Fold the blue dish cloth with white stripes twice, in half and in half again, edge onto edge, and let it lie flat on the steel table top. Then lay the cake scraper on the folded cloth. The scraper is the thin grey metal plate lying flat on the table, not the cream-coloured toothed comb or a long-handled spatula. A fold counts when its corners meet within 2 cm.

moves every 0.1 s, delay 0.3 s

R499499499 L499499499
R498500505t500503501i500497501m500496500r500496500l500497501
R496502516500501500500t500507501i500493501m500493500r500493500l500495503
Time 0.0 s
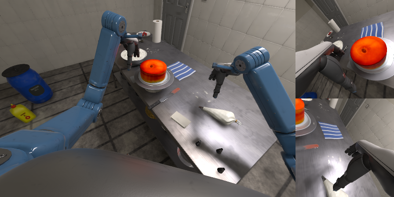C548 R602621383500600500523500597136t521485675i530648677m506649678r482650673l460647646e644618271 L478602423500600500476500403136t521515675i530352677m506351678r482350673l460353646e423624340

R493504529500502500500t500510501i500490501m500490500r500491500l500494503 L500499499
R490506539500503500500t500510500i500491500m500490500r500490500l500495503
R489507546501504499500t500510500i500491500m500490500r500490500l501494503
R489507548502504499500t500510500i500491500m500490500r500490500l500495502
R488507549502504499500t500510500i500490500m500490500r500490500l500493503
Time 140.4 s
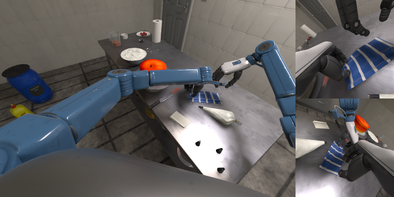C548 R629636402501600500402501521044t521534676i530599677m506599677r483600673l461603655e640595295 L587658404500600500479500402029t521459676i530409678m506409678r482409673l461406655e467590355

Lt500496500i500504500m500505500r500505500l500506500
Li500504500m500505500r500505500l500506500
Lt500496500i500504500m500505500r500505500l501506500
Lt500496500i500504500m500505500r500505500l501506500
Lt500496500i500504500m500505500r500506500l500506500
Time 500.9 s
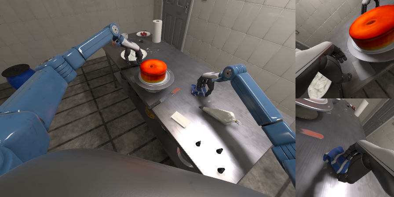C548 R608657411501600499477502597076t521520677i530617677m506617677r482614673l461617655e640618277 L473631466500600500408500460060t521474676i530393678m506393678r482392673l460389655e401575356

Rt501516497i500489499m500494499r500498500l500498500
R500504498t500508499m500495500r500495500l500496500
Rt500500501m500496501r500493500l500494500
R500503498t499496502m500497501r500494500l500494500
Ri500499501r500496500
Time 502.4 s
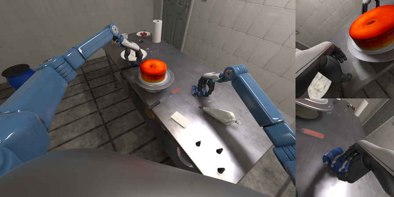C548 R608657409501600498477502597075t521519677i529614678m506616678r482615673l461617656e641618276 L473631466500600500408500460060t521474676i530393678m506393678r482392673l460389655e401575356

R501503496
R500503496i500501500
Ri500499500m500500501
hold
Ri500498500m500499501
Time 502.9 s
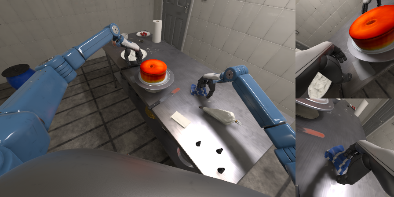C548 R608657408501600499477501597093t521511677i530626678m506625678r482623673l461626655e642618275 L473631466500600500408500460060t521474676i530393678m506393678r482392673l460389655e401575356

Ri500498500m500498501
Ri500497500
Rm500497501
Ri500498500m500497500
hold
R501503498
R501499498
R501494498
R500490498
R500488499
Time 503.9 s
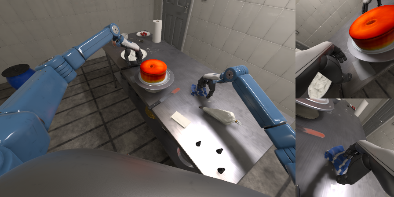C548 R608657408501600499477501597090t521511677i530622678m506622678r482623673l461626655e642618274 L473631466500600500408500460060t521474676i530393678m506393678r482392673l460389655e401575356

R500491499
R500496499m500501500
hold
hold
hold
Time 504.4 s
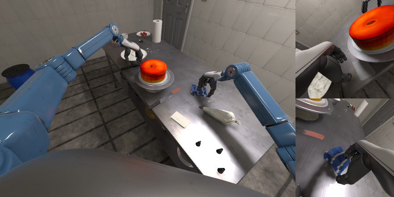C548 R608653408501600497477503597090t521511677i530622678m506622678r482623673l461626655e642616275 L473631465500600500408500460060t521474676i530393678m506393678r482392673l460389655e400575356

R500498500t500501500i500498500m500498500r500499500l500497500
R499498501t500504500i500494500m500495500r500495500l500494500
R499498502t500508500i500491500m500492500r500492500l500492500
R498499502501500500500t500510500i500490500m500490500r500490500l500491500
R499498501t500511500i500490500m500489500r500490500l500490500
R499498501t500510500i500490500m500489500r500489500l500490500
R499498502t500510500i500489500m500490500r500489500l500490500
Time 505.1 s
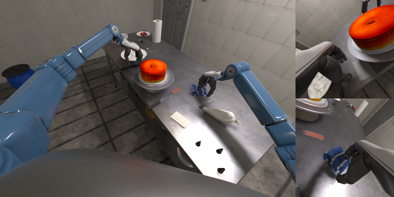C548 R608653408501600497477503597080t522515677i530616678m506617678r482618673l461619655e642616276 L473631465500600500408500460060t521474676i530393678m506393678r482392673l460389655e400575356

R498498502t500510500i500490500m500490500r500489500l500495500
R498498501t500510500i500496500m500495500r500495500l500495500
R499498501501500500500t500504500i500497500m500496500r500496500l500495500
R499499501t500499500i500500501m500499500
R499499502t500505498i500496499m500497499
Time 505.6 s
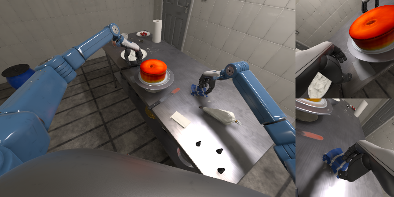C548 R607653410501600498477502597046t522531677i530598678m506599678r482600673l461604655e641616277 L473631465500600500408500460060t521474676i530393678m506393678r482392673l460389655e400575356

R499498502t500502500i500499500m500499500
R499498502t500504499i500497499
R499498501501501500500t500507498i500496499m500498499
R499498501t499499500i500501500m501500500
R499498501m500501500
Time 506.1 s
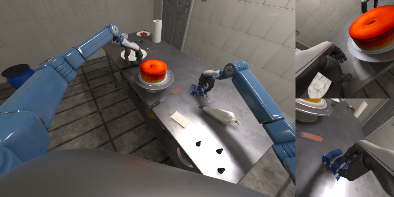C548 R607652411501600498477502597035t522539676i530594678m506595678r482596673l461599655e640616278 L473631465500600500408500460060t521474676i530393678m506393678r482392673l460389655e400575356

R499498502
R499499502
R499498501
R499498500501500501500
hold
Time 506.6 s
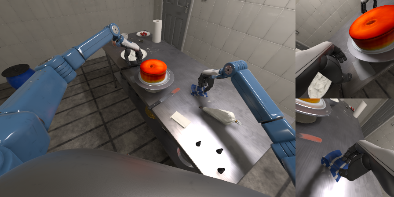C548 R606652413501600499478501598036t521538676i530595678m506595678r482596673l461599655e639616279 L473631465500600500408500460060t521474676i530393678m506393678r482392673l460389655e400575356

hold
R501504499500499499500
R501508499
R500511498
R500509498
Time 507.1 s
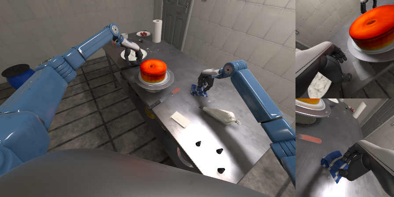C548 R606652413500600500478500598036t521538676i530595678m506596678r482596673l461599655e639616280 L473631465500600500408500460060t521474676i530393678m506393678r482392673l460389655e400575356

R500506498
hold
hold
hold
hold
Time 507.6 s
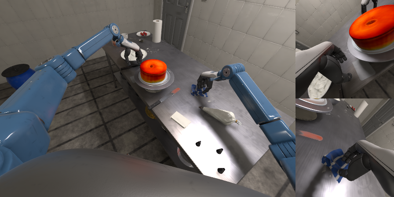C548 R606657413501600499477501597036t521538676i530595678m506596678r482596673l461599655e638618279 L473631465500600500408500460060t521474676i530393678m506393678r482392673l460389655e400575356

R500501499
R500502499
R500503499
R500504499
R500503499r500499500l500499500
Rt501504499i500499500r500495500l500495500
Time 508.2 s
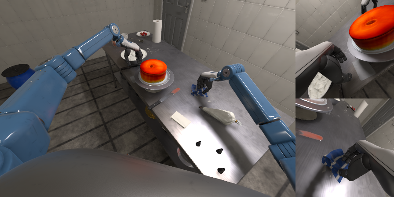C548 R606657413501600500477500597036t521538676i530595678m506595677r482596673l461599655e638618279 L473631465500600500408500460060t521474676i530393678m506393678r482392673l460389655e400575356

Rt501508499i500497500m500499500
Rt501510498i500497499
Ri500497500m500498500
Rt500502500r500499500l500499500
Rt500498501i500500501r500498500l500498500
Rt500497501l500498500
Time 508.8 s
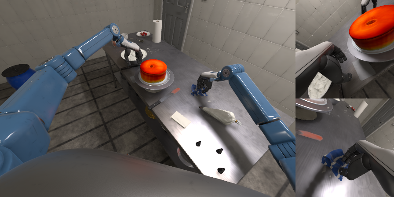C548 R606657414500600500477500597027t522545675i530592677m506594677r482591673l461594655e638618279 L473631466500600500408500460060t521474676i530393678m506393678r482392673l460389655e401575356

Rr500498500l500498500
Rt500498501
Rt500498501
Rt500498501i500501500l500499500
Rr500499500
hold
Rt500497501i500502501m500501501r500501500l500501500
R501503497t500490501i500509501m500508501r500510500l500510501
R501503496t500480501i500518501m500517501r500518500l500517501
R501503495t500478500i500521500m500519500r500522500l500518500
R501503495t500481500i500517500m500516500l500517499
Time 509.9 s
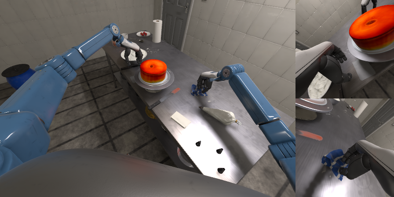C548 R606657414500600500477500597027t522544676i530592678m506593677r482588673l461590655e638618279 L473631466500600500408500460060t521474676i530393678m506393678r482392673l460389655e401575356

R501503496t500486500i500513500m500511500r500509500
R501503496t500488500i500509500m500507500
R501503495t500489499i501508500
R501503495t500489499i501508500
R501503495t500490500m500500501
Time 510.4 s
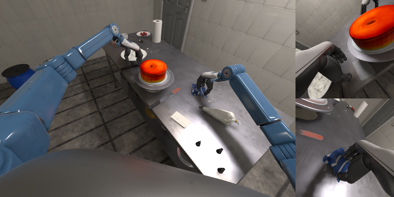C548 R607657413501600500477500597069t521523677i529612678m506615678r482613673l461617655e639618278 L473631466500600500408500460060t521474676i530393678m506393678r482392673l460389655e401575356

Rt500505500i500499500m500501500r500498500l500498500
R500503496t501520500i500490500m500497500
R500503495t502533497i499483499m500492499
R501502495t500499500i500499500m500498500r500501499l500502500
R501502496t499495501i500500501m500500501l500502500
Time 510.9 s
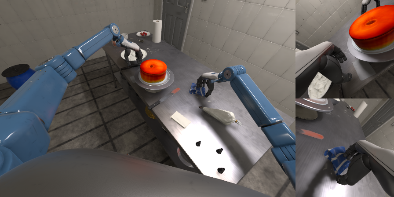C548 R607657411500600501477499597086t521512676i530619678m506619678r482614673l461617655e640619276 L473631466500600500408500460060t521474676i530393678m506393678r482392673l460389655e401575356

R500502497t500506500i500494500m500497500r500498500l501497500
Rt501522497i500487499m500493500r500494500l501493500
Rt501514498i500492499m500496500r500493500l500493500
Rt500503500i500496500m500497500r500492500l500493500
Rt499496501m500498500r500493500l500494500
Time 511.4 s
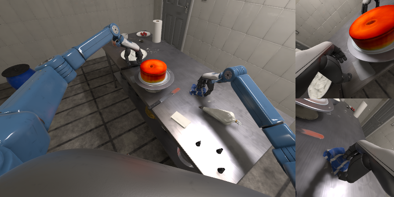C548 R607657410500600501477499597060t522530676i530609678m506614678r482614672l461616655e640619275 L473631466500600500408500460060t521474676i530393678m506393678r482392673l460389655e401575356

Rt499495501l500495500
Rt499496501r500497500l500497500
Rt500496501i500501500l500498500
hold
Rt500497501i500501501m500500501
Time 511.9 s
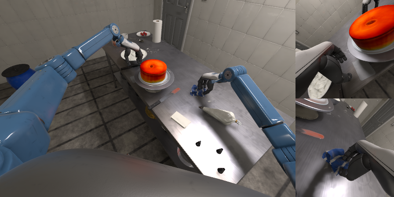C548 R607657410500600501477499597042t522541675i530600677m506607677r482602672l461605655e640619275 L473631466500600500408500460060t521474676i530393678m506393678r482392673l460389655e401575356

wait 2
R500503498m500499500r500499500l500499500
R500501498
R500496497r500499500l500499500
R501490497
R502485497500498500500
R504482497501497501500i500499500
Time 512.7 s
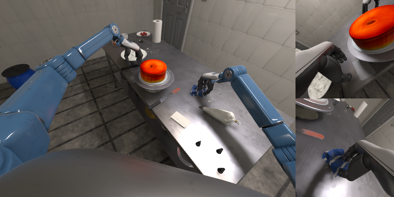C548 R607657410500600500477500597047t521536677i530601678m506607678r482600672l461602655e640619275 L473631466500600500408500460060t521474676i530393678m506393678r482392673l460389655e401575356

R507484496503495502500t500494500i500502500m500497500r500505500l500505500
R510486496504493502500t500491500i500505500m500501500r500508500l500508500
R511488496505492502500t500489500i500509500m500505500r500510500l500510500
R511489496505492503500t500489500i500510500m500509500r500510500l500510500
R512490495505491503500t500492500i500507500r500507500l500507500
